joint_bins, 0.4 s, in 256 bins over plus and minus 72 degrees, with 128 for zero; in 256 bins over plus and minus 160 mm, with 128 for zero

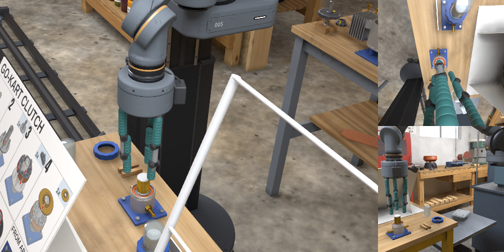R joints 46 -2 43 94 -13 49 -95, 465 -392 111, 0 0 -100, 63 -78 0, 42. Torso joints 853. Camera 1233 -810 772, -70 47 -54, 51 85 8

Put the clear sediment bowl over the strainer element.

135 131 121 141 130 120 120 99 128
